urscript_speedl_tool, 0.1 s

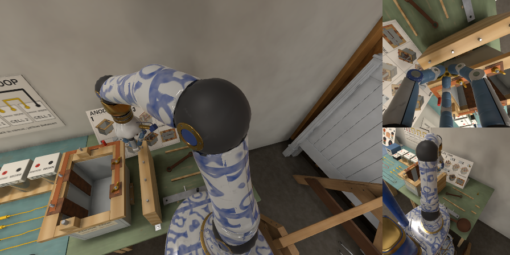R -209 489 351, 0 100 1, -63 1 -78, 10, tips 0 -11 146, 12 5 146, -14 8 147. Base. Camera 774, 0 74 67, 100 0 0

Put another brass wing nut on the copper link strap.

speedl(in_tool([-0.124, 0.274, -0.003, 0.01, 0.06, -1.46]), a=5)
rq_move(255)
set_thumb([0.000, 0.000, 0.000])
set_index([0.000, 0.000, 0.000])
set_middle([0.000, 0.000, 0.000])
set_base([0.000, 0.000, 0.00])
